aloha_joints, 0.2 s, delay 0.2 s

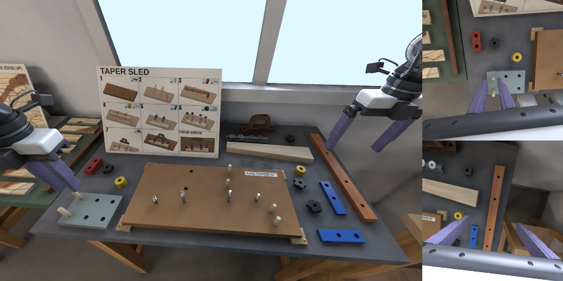R joints 120 57 -120 82 -73 88 -159, 502 -403 112, 0 0 -100, 0 -100 0, 128. L joints 126 80 -118 119 99 -93 41, 361 372 85, 0 0 -100, 5 -100 0, 26. Torso joints 325. Base. Camera 153 3 440, 74 3 -67, 3 -100 0
[2.191, 1.391, -2.059, 2.085, 1.724, -1.627, 0.723, 0.20, 2.103, 0.989, -2.101, 1.430, -1.280, 1.539, -2.781, 1.00, 0.325, 0.000, 0.000, 0.000]

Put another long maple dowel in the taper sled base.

[2.118, 1.401, -2.086, 2.100, 1.660, -1.548, 0.726, 0.20, 2.102, 0.989, -2.101, 1.430, -1.280, 1.539, -2.781, 1.00, 0.325, 0.000, 0.000, 0.000]
